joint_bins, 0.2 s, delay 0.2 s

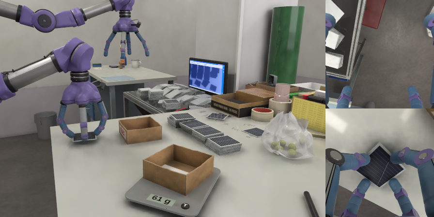R joints 8 -9 104 51 -147 150, 507 -209 31, 0 1 -100, -5 -100 -1, 60, tips 0 -38 179, 41 0 180, 0 41 180, -42 0 179. L joints 66 4 44 58 -143 123, 778 305 259, 0 0 -100, -35 -94 0, 195, tips 0 110 179, 110 0 179, 0 -110 179, -110 0 179. Camera 464 -1159 361, 32 91 -26, 94 -33 0

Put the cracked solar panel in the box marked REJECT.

130 128 129 130 125 128 58 128 128 128 128 128 128 128 128 128 128 128 128 128 128 128 128 128 128 255 128 128 128 128 128 128 128 128 128 128 128 128
